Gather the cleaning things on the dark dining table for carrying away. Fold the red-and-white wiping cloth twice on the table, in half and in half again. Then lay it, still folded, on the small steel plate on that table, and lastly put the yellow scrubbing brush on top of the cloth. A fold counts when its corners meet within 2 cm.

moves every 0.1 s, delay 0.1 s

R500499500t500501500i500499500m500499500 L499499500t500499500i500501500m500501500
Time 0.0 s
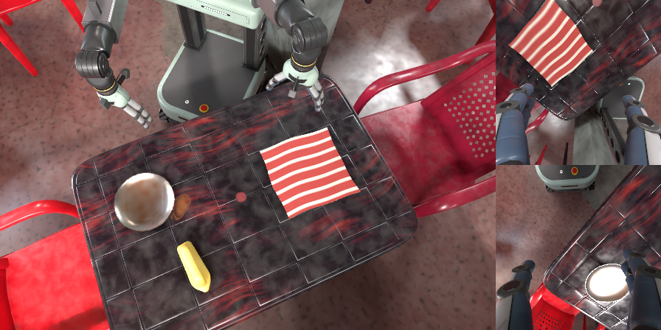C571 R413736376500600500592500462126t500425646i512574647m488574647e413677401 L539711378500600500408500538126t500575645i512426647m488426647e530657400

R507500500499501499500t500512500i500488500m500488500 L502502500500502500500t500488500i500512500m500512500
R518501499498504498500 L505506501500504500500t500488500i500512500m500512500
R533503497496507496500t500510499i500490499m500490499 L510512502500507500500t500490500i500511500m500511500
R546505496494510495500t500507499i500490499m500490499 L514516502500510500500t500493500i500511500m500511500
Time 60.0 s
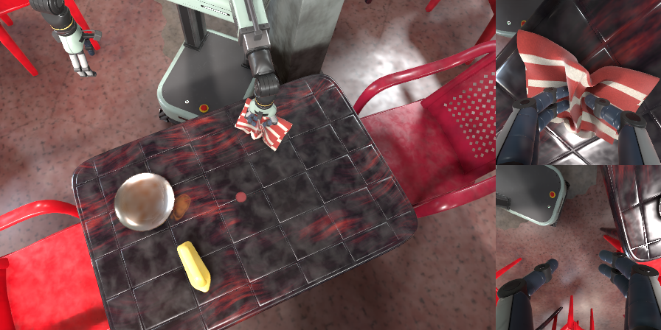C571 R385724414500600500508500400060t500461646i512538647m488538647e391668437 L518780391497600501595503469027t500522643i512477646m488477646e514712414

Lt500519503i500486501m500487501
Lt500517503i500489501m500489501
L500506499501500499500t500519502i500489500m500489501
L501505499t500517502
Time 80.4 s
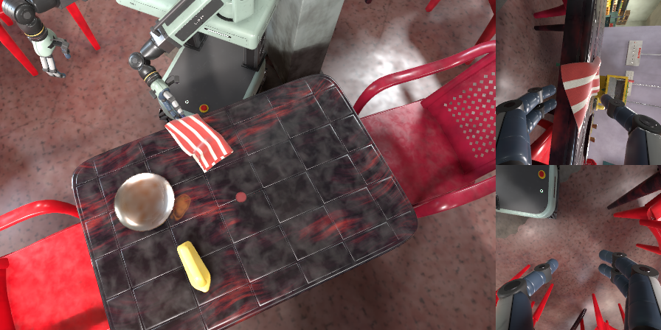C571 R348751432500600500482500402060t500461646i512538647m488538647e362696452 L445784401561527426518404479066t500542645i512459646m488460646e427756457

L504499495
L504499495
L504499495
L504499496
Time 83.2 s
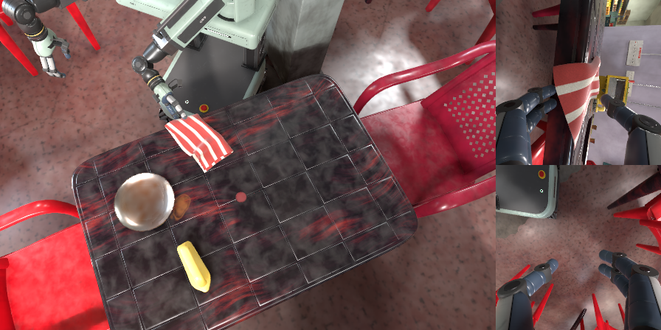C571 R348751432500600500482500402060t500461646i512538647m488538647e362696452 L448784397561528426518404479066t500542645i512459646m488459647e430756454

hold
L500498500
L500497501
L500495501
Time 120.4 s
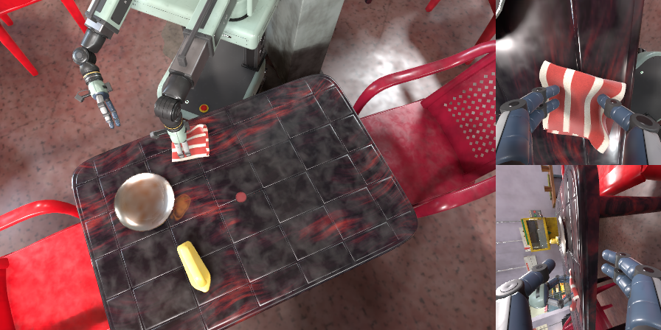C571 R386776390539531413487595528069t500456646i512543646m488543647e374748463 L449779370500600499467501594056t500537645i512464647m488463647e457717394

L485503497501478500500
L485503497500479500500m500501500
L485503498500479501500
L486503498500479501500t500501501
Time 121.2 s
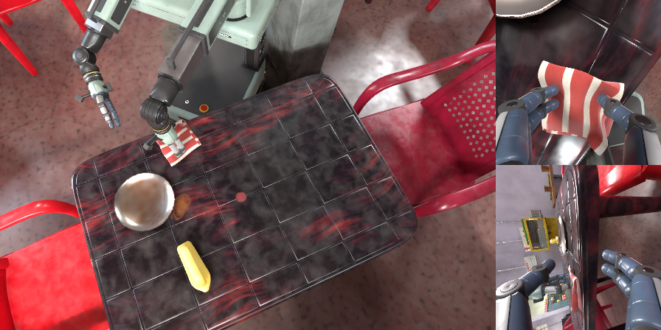C571 R386776390539531413487595528069t500456646i512543646m488543647e374748463 L440779368501600500425501567057t500537646i512463646m488463647e450718392

L488504499500478501500
L488504499501478501500
L487504498501479501500m500504500
L483504498501479501500i500501501
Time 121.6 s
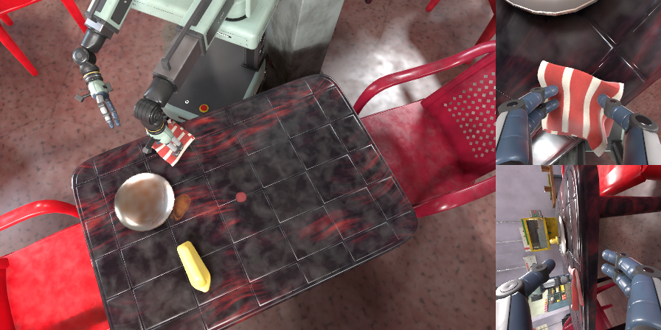C571 R386776390539531413487595528069t500456646i512543646m488543647e374748463 L435779367501600499409501541057t500537646i512462647m488463646e445718390

L478504498501479501500i500502501
L473504497501479501500m500504500
L470504497501479501500t500501499i500503500
L469504497500479501500
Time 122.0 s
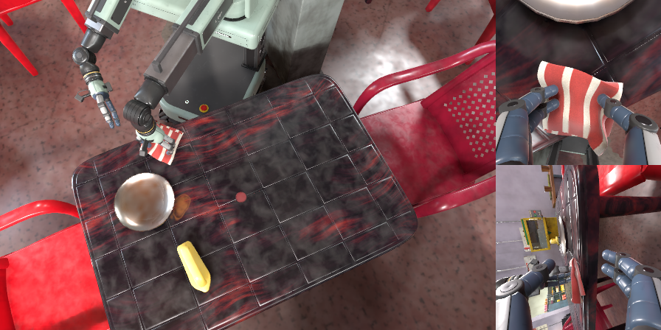C571 R386776390539531413487595528069t500456646i512543646m488543647e374748463 L428779367501600500402501519057t500537646i512462647m488464647e440718389

L469504497500478501500i500503500
L471504497500478501500
L473505497501479502500m500503500
L476505498501479502500
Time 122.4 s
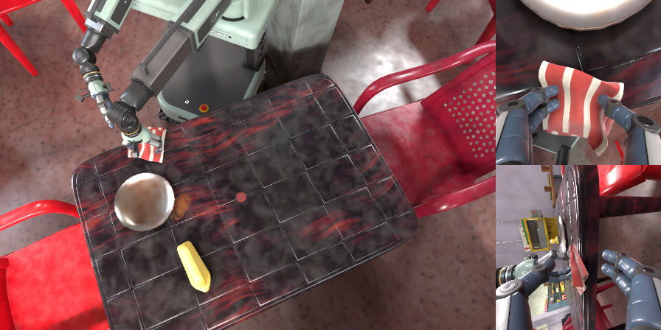C571 R386776390539531413487595528069t500456646i512543646m488543647e374748463 L417779365502600499400502492056t500537645i512463646m488464646e430718387

L476505498500479502500t500500501
L475505498500483501500
L473505498500488501500i500503501
L471505498500492501500
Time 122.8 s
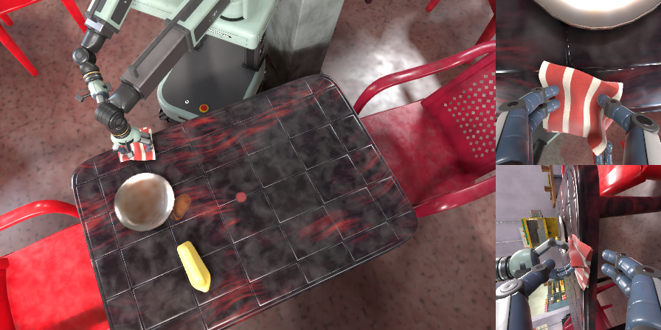C571 R386776390539531413487595528069t500456646i512543646m488543647e374748463 L408779365502600500405502467055t500537645i512464646m488465646e421718385

L470505498500493502500
L474505498500494502500
L478506499500495502500m500502501
L486506499
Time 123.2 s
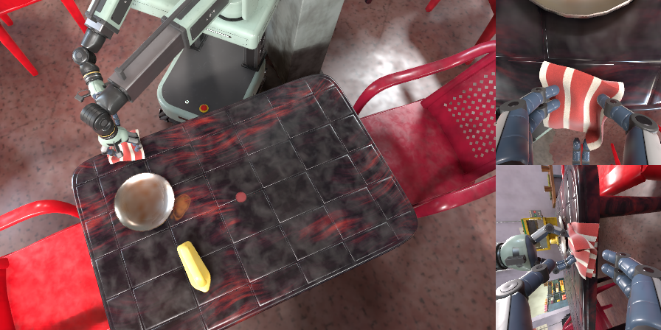C571 R386776390539531413487595528069t500456646i512543646m488543647e374748463 L399779364501600500408501460055t500537646i512464647m488465646e412718384

hold
Lt500501500
Lm500502500
hold
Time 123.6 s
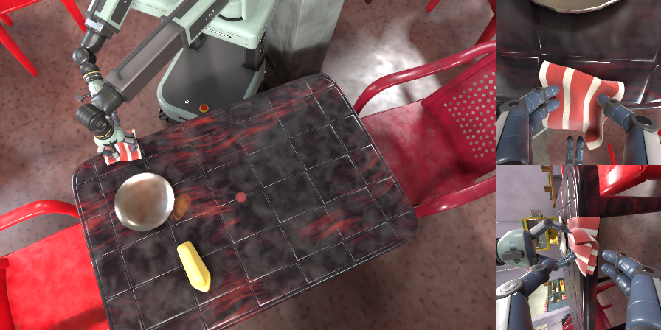C571 R386776390539531413487595528069t500456646i512543646m488543647e374748463 L397779364501600500409501459056t500537646i512464647m488464647e411718384

Lt500501500
Li500503500
hold
hold
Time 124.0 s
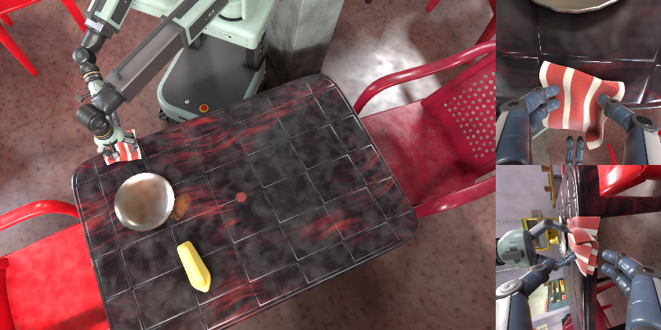C571 R386776390539531413487595528069t500456646i512543646m488543647e374748463 L397779364501600500409501459056t500537645i512464646m488464646e411718384

hold
hold
hold
Lm500501501
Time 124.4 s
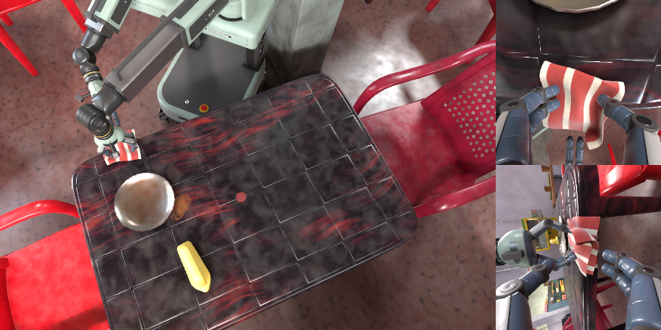C571 R386776390539531413487595528069t500456646i512543646m488543647e374748463 L397779364501600500409501459056t500537645i512464646m488464646e411718384

Li500502501
hold
hold
R501504498499500500500
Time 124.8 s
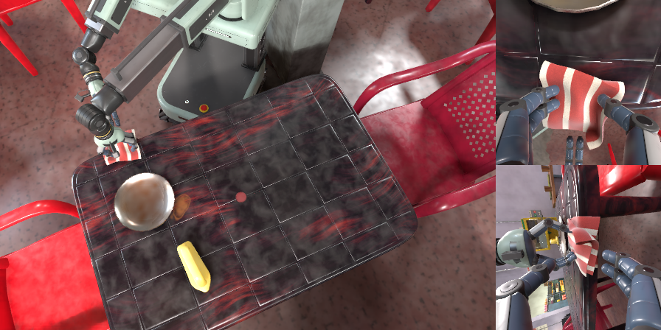C571 R386776390539531413487595528069t500456646i512543646m488543647e374748463 L397779364501600500409501459056t500537645i512464647m488464647e411718384

R503509496498500499500
R505515494498500498500
R507519491497500498500
R509519487497500498500
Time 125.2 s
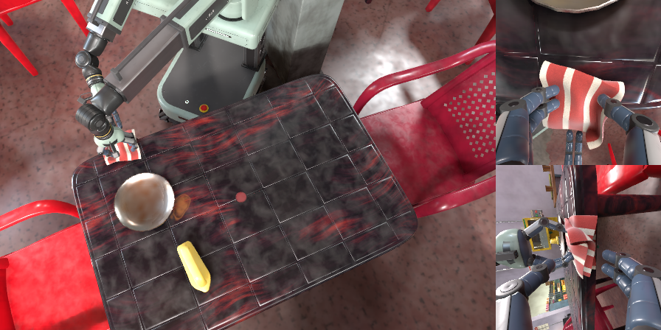C571 R387780389540528413488596526069t500456646i512543646m488543647e375751462 L397779364501600500409501459056t500537645i512464647m488464647e411718384

R509516484497500499500
R510510481497500499500
R510506479497500499500 Li500502500
R509503480 Lm500501500
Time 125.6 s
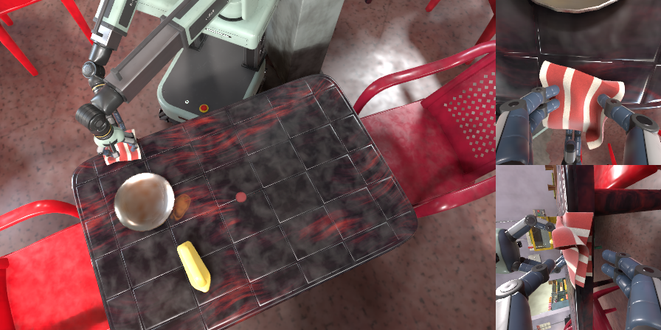C571 R391785382540523411490597521069t500456646i512543646m488543647e377759455 L397779364501600500409501459056t500537645i512464647m488464647e411718384

R508502482
R506500485
R506500486
R505500488
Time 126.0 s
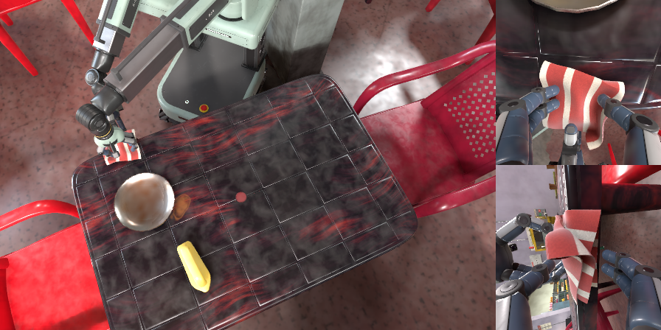C571 R394786376540523411490597520069t500456646i512543646m488543647e379760450 L397779364501600500409501459056t500537645i512464646m488464646e411718384

R504500491
hold
Li500501501
R500500499
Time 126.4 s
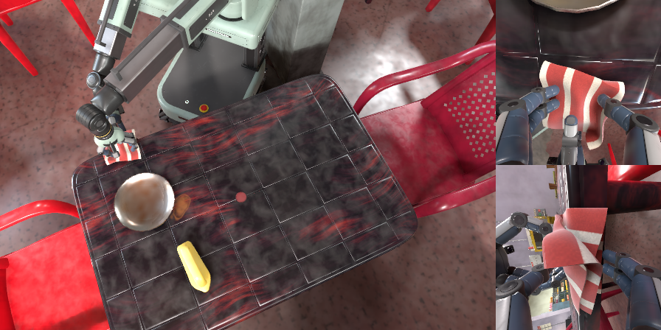C571 R395786374540523411490597520069t500456646i512543646m488543647e379761448 L397779364501600500409501459056t500537645i512464646m488464646e411718384

hold
Lm500501501
hold
hold
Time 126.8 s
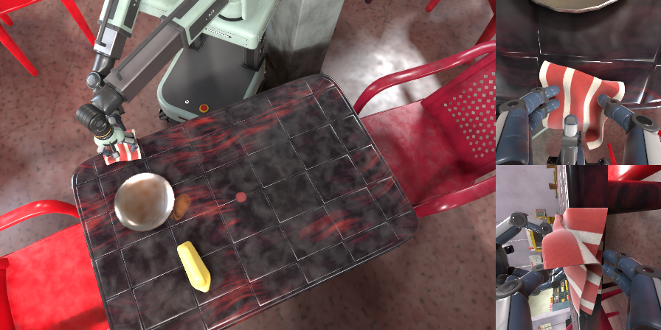C571 R395786374540523411490597520069t500456646i512543646m488543647e379761448 L397779364501600500409501459056t500537645i512464646m488464647e411718384

R499500499 Lm500501501
Li500502501
hold
hold
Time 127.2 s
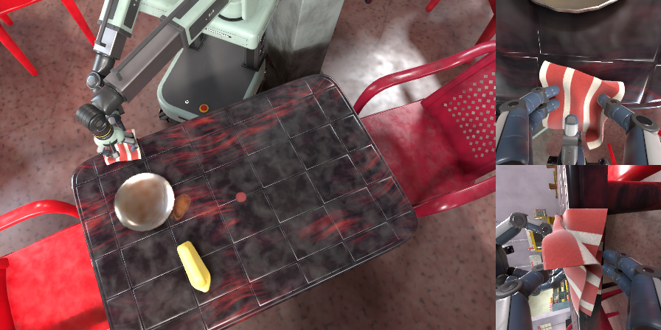C571 R395786373540523411490597520069t500456646i512543646m488543647e379761448 L397779364501600500409501459056t500537645i512464647m488464647e411718384

R499498500500501499500t500501500i500499500m500499500
R499496501t500505499i500496500m500496500 Lt500500501
R498496504t500504500
R497497507t500506500i500495500m500495500
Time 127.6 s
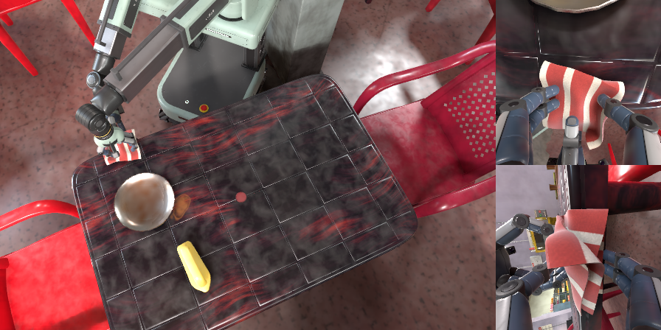C571 R395785374540522411491598520065t500459645i512541646m488541647e379760448 L397779364501600500409501459056t500537646i512464647m488464647e411718384

R496497509t500503500i500496500m500496500
R496497510t500506500i500495500m500495500
R496495509t500503500i500496500m500496500 Lt500501499m500501500
R496494508t500506499i500495499m500495499
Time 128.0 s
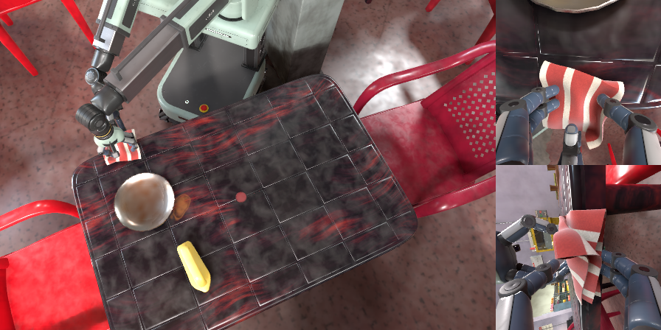C571 R393784378539522411491598520053t500465645i512535647m488535647e378759452 L397779364501600500409501459056t500537646i512464647m488464647e411718384

R497493505t500503500i500496500m500496500
R498494502t500506499i500496500m500496500
R500495498t500503501i500496501m500496501
R502495494t500504500i500497500m500497500
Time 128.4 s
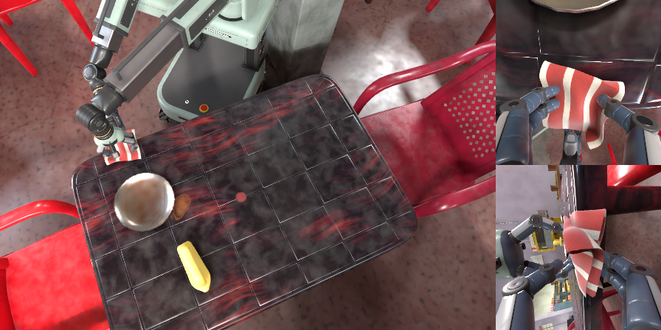C571 R392781379540522411491598520043t500471645i512531646m488531647e378757453 L397779364501600500409501459056t500537645i512464647m488464647e411718384

R504496492t500511497i500491498m500491498
R504498491t500504500i500495500m500495500 Li500502500
R504500491i500496501m500496501
R503501492t500502500i500498500m500498500
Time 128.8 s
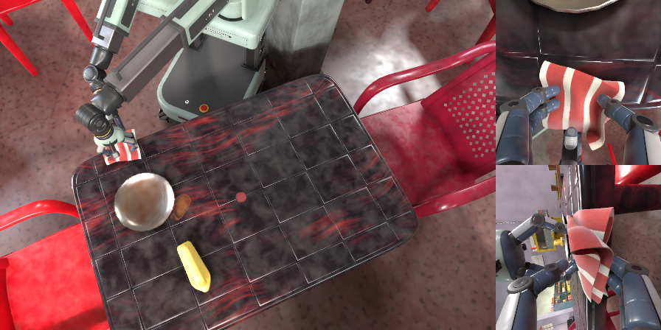C571 R394780376540522411491598520032t500476645i512525646m488525646e379756451 L397779364501600500409501459056t500537645i512464646m488464646e411718384

R502501494t500510497i500493498m500493498
Rt500499501i500499500m500499500
Ri500501501m500501501 Lt500500501
Rt500494502m500503501
